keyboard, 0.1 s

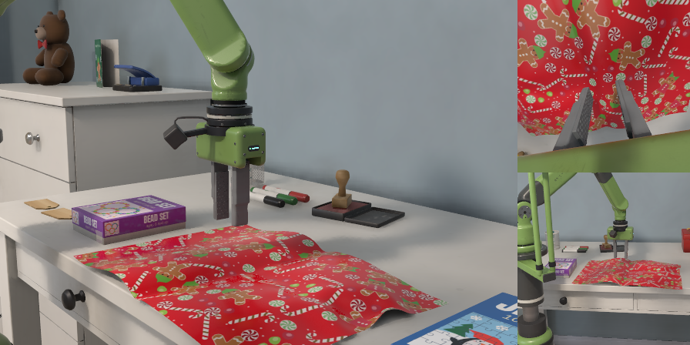R -40 236 866, 0 100 0, -60 0 80, 36. Camera 306, 0 19 98, 100 0 0

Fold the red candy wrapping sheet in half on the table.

> a14 f1 w19 z16
